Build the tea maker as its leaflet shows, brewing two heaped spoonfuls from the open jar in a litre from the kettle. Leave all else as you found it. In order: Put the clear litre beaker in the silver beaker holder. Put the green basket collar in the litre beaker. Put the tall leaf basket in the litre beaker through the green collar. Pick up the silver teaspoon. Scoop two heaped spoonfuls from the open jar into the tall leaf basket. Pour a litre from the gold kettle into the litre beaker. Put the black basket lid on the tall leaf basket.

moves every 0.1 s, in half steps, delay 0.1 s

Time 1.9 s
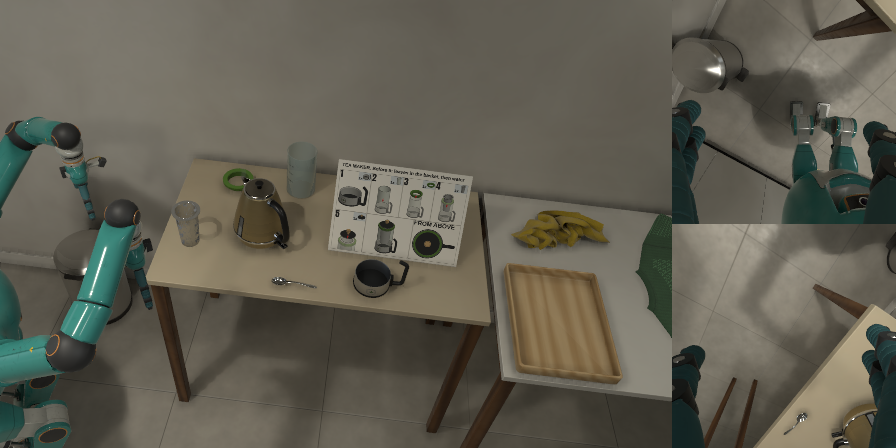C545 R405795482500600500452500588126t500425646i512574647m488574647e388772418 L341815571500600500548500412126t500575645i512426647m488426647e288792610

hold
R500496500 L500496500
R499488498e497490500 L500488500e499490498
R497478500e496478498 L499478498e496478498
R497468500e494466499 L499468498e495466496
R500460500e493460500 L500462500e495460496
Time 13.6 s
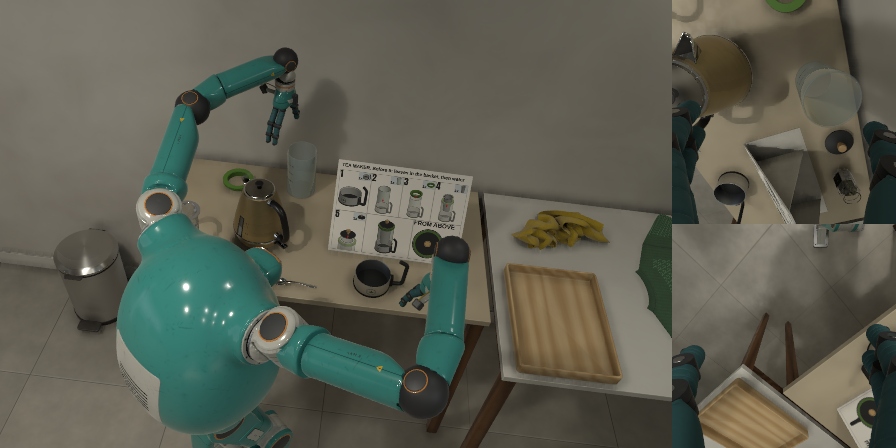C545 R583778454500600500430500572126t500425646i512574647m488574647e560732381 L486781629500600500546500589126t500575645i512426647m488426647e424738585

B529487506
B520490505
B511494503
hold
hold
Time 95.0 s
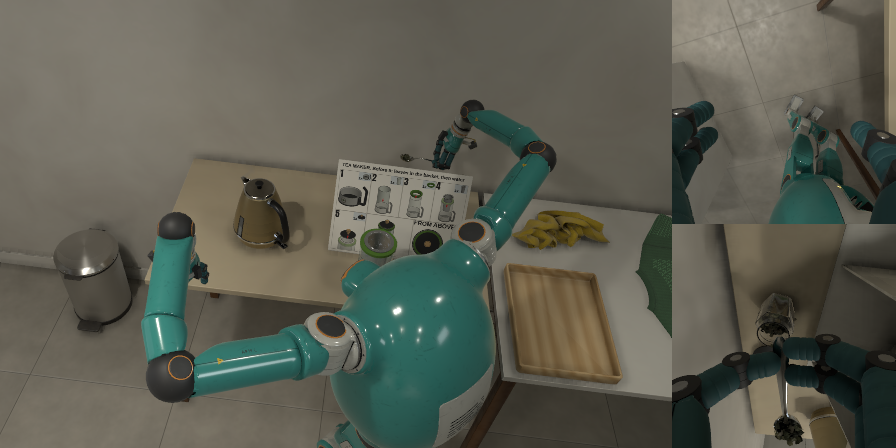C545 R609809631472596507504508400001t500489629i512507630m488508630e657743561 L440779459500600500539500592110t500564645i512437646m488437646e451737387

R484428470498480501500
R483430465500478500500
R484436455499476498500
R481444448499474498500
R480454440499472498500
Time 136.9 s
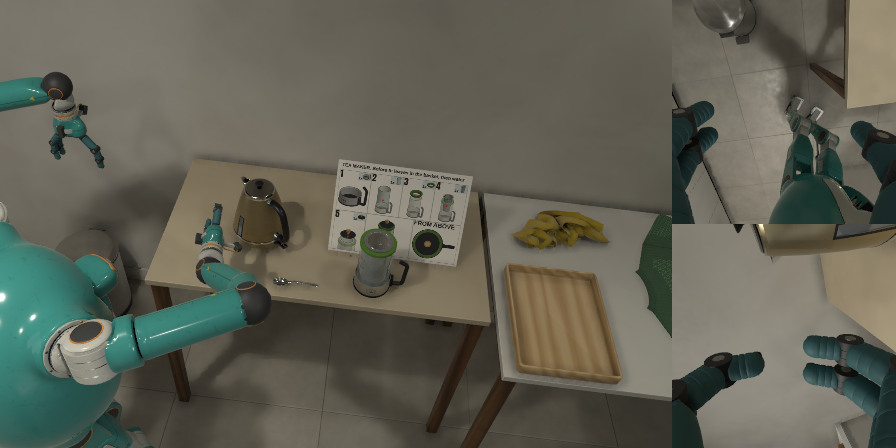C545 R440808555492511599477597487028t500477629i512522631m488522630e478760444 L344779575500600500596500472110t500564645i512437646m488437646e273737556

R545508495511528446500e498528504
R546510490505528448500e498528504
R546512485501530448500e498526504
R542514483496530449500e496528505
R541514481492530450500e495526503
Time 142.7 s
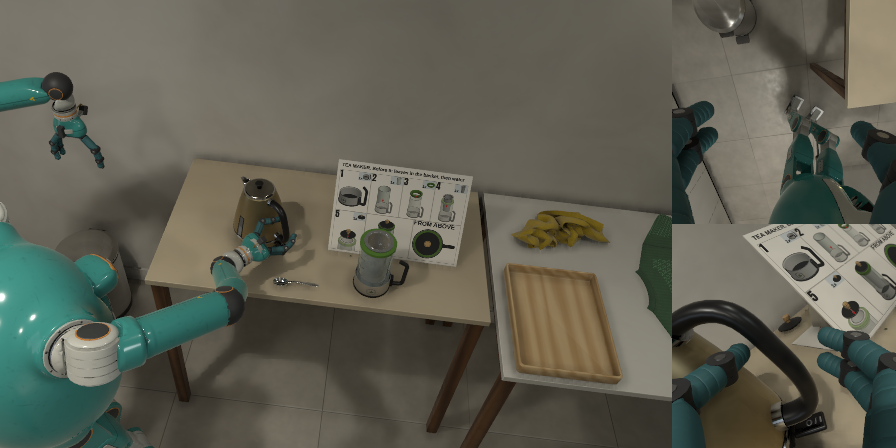C545 R489831567570500572565542437055t500463645i512535646m488535646e460790463 L344779575500600500596500472110t500564645i512437646m488437646e273737556

R521498520
hold
hold
R500500500
hold
hold
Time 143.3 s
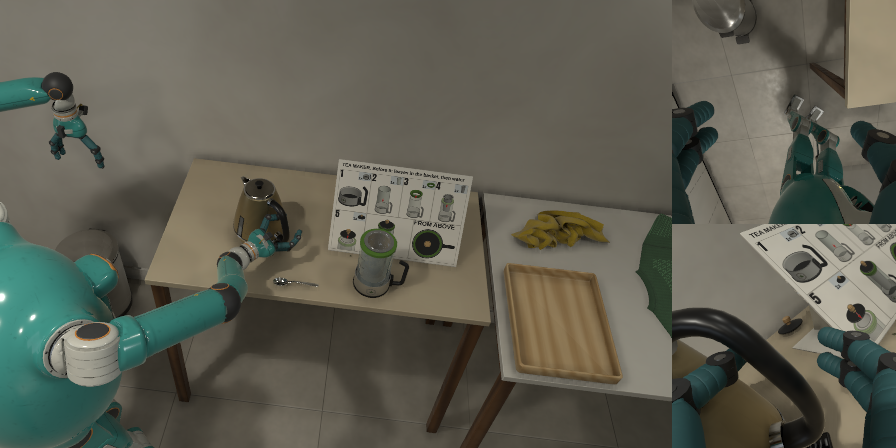C545 R492831570570500572565542437055t500463645i512535646m488535646e457791466 L344779575500600500596500472110t500564645i512437646m488437646e273737556

R501500502503500500500t500505500i500495500m500495500
R501500504505500504500
R502500506505500504500t500505500
R502498506503500505500t500505500i500495500m500495500
R502498506505500507500t500505500i500495500m500495500
R503498505506500505500t500505500m500495500
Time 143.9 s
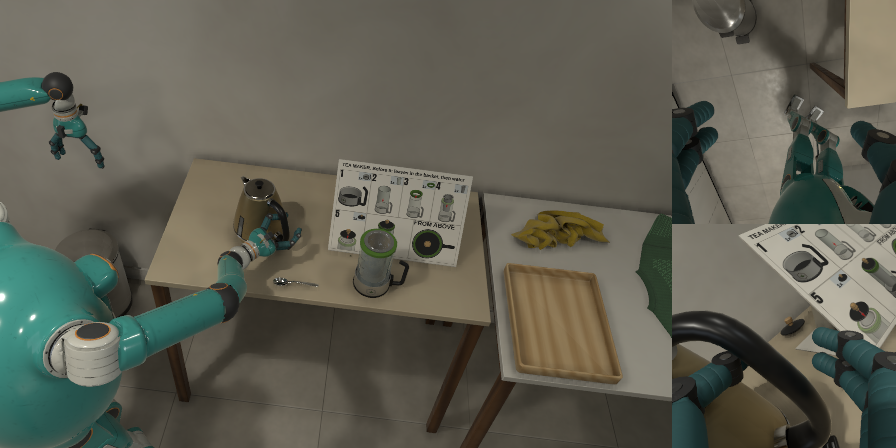C545 R493831571570500572564546438044t500469645i512530646m488530646e456792466 L344779575500600500596500472110t500564645i512437646m488437646e273737556

R502500503505500504500t500505500i500495500m500495500
R502500503505500504500t500505500i500496500m500495500
R502498506503500505500t500505500i500496500m500495500
R502500506503500505500t500505500i500496500m500495500
R502498503506500505500t500505500i500496500m500495500
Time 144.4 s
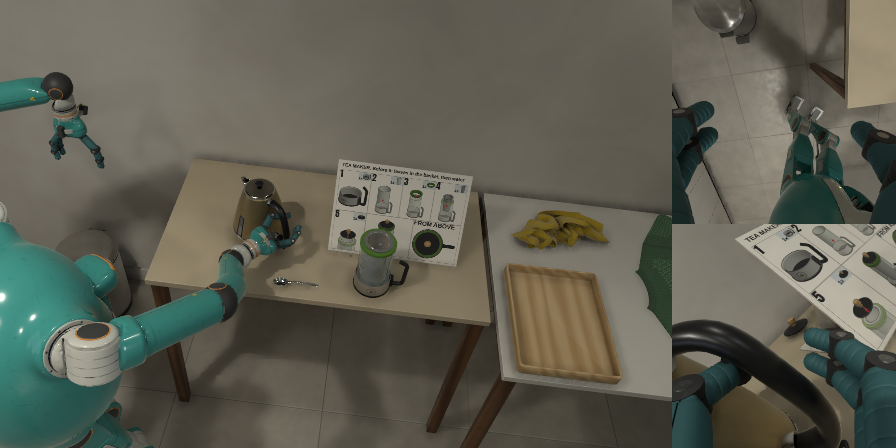C545 R493831573570500572561552440030t500476645i512524646m488523646e455792467 L344779575500600500596500472110t500564645i512437646m488437646e273737556

R502498503506500505500t500505500i500496500m500495500
R502498503505500504500t500505500i500496500m500495500
R501500504503500505500t500505500i500496500m500495500
R501500504503500505500t500505500i500496500m500495500
R501498504505500504500t500505500i500496500m500495500
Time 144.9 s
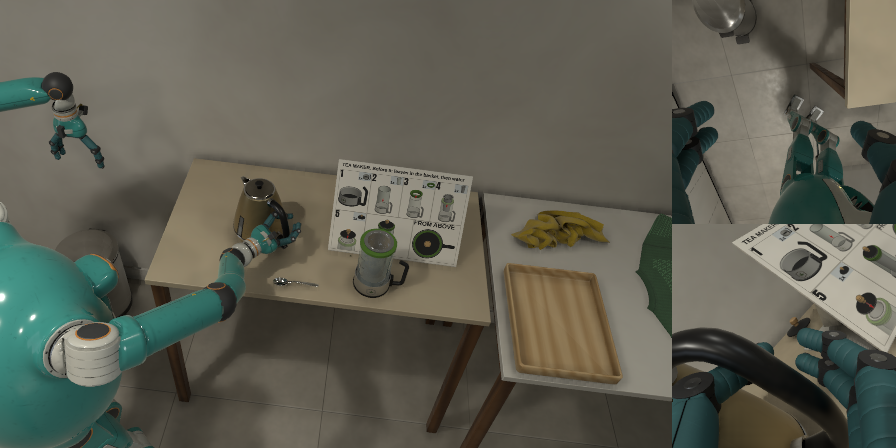C545 R494830574570500571559557443016t500484645i512518646m488516646e454793467 L344779575500600500596500472110t500564645i512437646m488437646e273737556

R502498506505500504500t500505500i500496500m500495500
R503500505503500505500t500505500i500496500m500495500
R502500503502500503500t500505500i500496500m500501500
Rt500505500i500496500
Rt500504500i500496500m500502500
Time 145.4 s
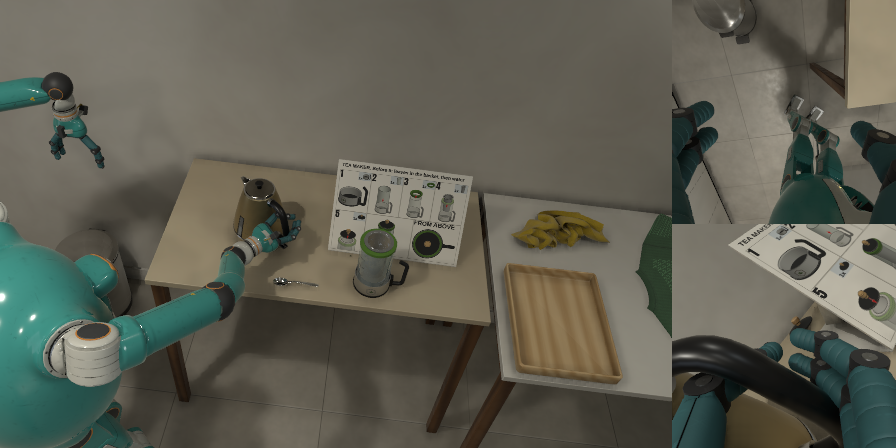C545 R495830575570500571557561445003t500492645i512512646m488511647e453793468 L344779575500600500596500472110t500564645i512437646m488437646e273737556

Ri500495500
Ri500495500
Ri500495500
Rt500503499i500499499m500497499
Rt500512494i500493496m500490496
Rt500521487i500486492m500482492
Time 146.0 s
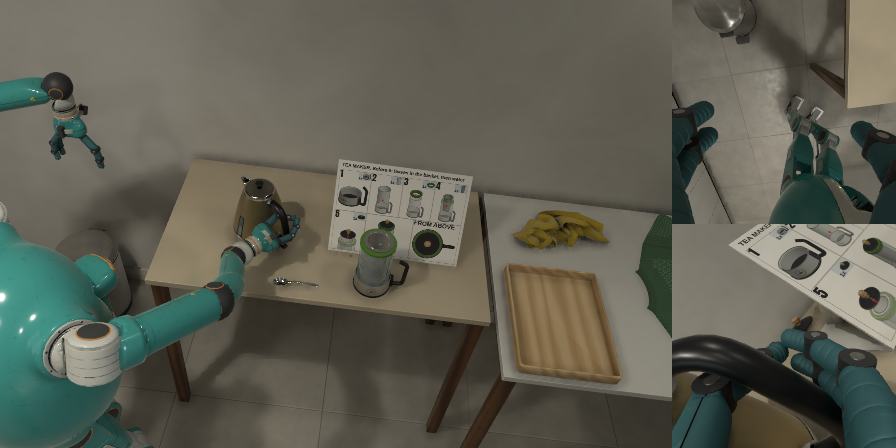C545 R495830575570500571557561445000t500496645i512506646m488512646e453793468 L344779575500600500596500472110t500564645i512437646m488437646e273737556

Rt500525482i500480488m500478489
R498498501501500502500t500522484i500481489m500482491
R498494501502500503500
R500492503505500504500t500520487
R499488506506500505500
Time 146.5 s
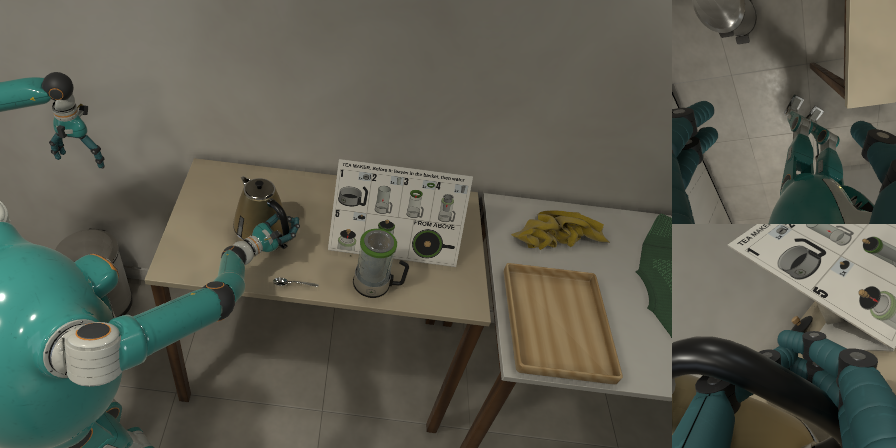C545 R495830575570500571556562445000t500502641i512503644m488506644e453793468 L344779575500600500596500472110t500564645i512437646m488437646e273737556

R499486506506500505500t500519487
R497486507505500507500m500483492
R497484507506500508500
R499482508507500507500
R502482506507500507500
